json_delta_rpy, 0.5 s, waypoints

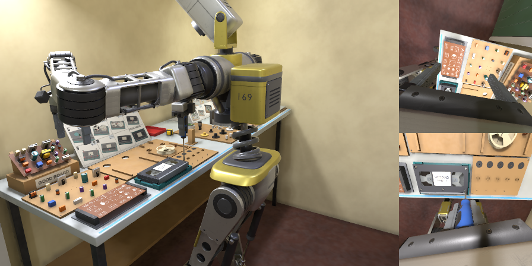R 236 -21 966, 2 -1 -100, 25 -97 2, 25. L 335 383 1043, 0 0 -100, 100 0 0, 110. Base. Camera -421 881 1304, 52 -80 -30, -84 -54 -2

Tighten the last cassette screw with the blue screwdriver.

{"right": {"position": {"x": -0.6, "y": 0.8, "z": -4.9}, "rotation": {"roll": 1.5, "pitch": 0.5, "yaw": -56.2}, "grip": 0.14}, "left": {"position": {"x": 0.4, "y": 0.1, "z": -0.1}, "rotation": {"roll": 0.2, "pitch": 0.1, "yaw": 0.4}}, "base": {"forward": -0.3, "left": 0.1, "turn_left": 0.0}}
